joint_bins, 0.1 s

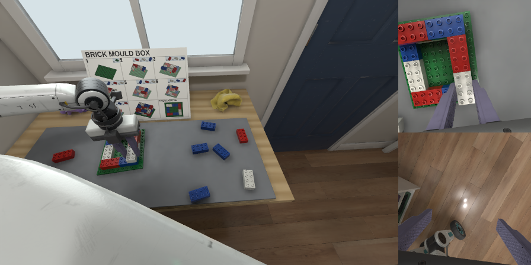R joints 88 108 -91 120 -91 87 -123, 270 -500 120, 0 0 -100, -71 -71 0, 128. L joints 67 86 -84 127 -102 78 75, 318 366 52, 0 1 -100, 53 -85 0, 30. Torso joints 347. Base. Head 22 51. Camera 139 27 530, 58 24 -78, 38 -93 0

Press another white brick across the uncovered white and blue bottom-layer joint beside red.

128 128 128 128 128 128 128 255 128 128 128 128 128 129 128 91 128 128 128 128 128 128
